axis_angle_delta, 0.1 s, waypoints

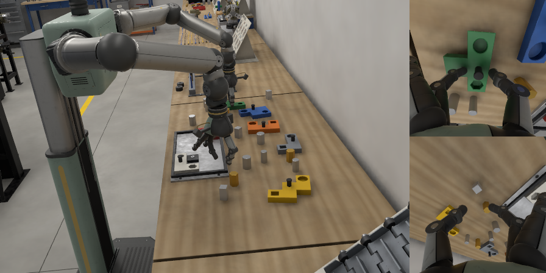R 534 -347 154, 0 0 -100, -72 69 0, 40, tips 0 -30 145, 23 102 129, 0 28 146, -23 99 133. L 565 457 40, 0 0 -100, 16 -99 0, 40, tips 0 30 145, 23 -103 129, 0 -28 147, -23 -103 129. Base. Camera 591 -1497 772, -8 90 -42, 99 5 -9

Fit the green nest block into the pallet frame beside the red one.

right position: 0.0 -0.1 0.0; rotation: -0.53 0.59 0.61 0.6; thumb: 0.0 0.0 0.0; index: 0.0 -0.1 0.0; middle: 0.0 0.0 0.0; ring: 0.0 0.4 -0.4
left position: 0.0 0.0 0.0; rotation: -0.01 -0.10 1.00 0.6; gripper: 2.8; thumb: 0.0 -0.6 0.0; index: 0.0 0.0 0.0; middle: 0.0 0.7 0.0; ring: 0.0 0.0 0.0
base: -0.1 0.0 0.0
